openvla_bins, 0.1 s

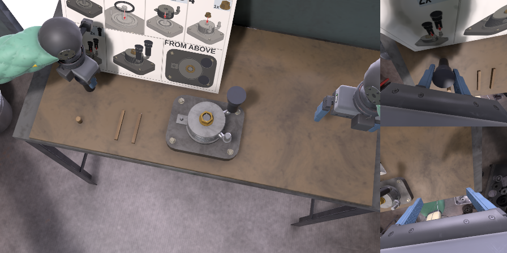R 331 -12 865, 0 29 96, 98 19 -6, 106. L -273 -126 1053, -1 29 96, 82 55 -16, 42. Camera 1047, 1 -29 -96

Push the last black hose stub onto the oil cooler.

128 128 128 128 128 128 245 128 125 118 128 128 128 74
